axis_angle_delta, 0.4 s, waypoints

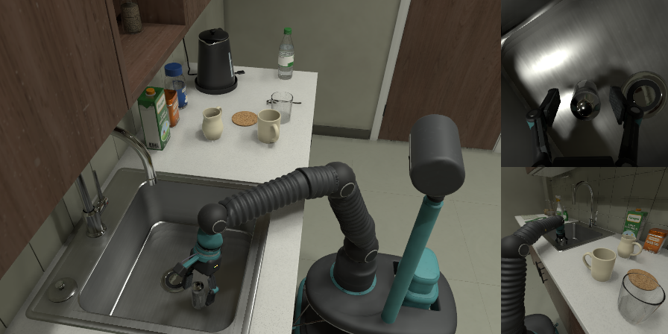R 534 414 52, 16 30 -94, 88 -47 0, 70. Camera 288 1035 1024, 13 -76 -63, -99 -17 0

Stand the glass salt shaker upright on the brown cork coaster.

position: 0.1 0.1 -0.5; rotation: 0.69 -0.44 -0.58 0.1
